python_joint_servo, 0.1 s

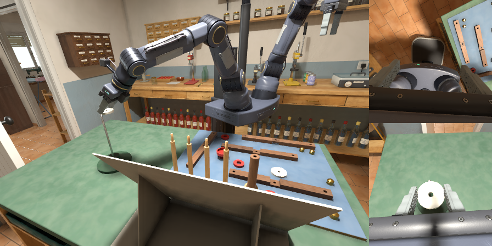R joints 63 29 -42 62 -19 48 -115, -44 -832 264, -57 -41 -71, -59 81 0, 47. L joints -46 27 2 59 -15 108 45, 378 -9 469, 0 0 -100, 0 -100 0, 110. Torso joints 593. Base. Camera 636 -957 459, -74 53 -42, 61 79 -7
right.servo_j([1.103, 0.505, -0.734, 1.083, -0.327, 0.840, -2.012])
right.gripper.move(0.047)
left.servo_j([-0.799, 0.468, 0.035, 1.037, -0.261, 1.891, 0.781])
left.gripper.move(0.110)
torso.move(0.593)
base.move(0.000, 0.000, 0.000)

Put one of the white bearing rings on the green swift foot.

right.servo_j([1.126, 0.515, -0.725, 1.063, -0.314, 0.841, -2.026])
right.gripper.move(0.037)
base.move(0.000, 0.000, 0.001)
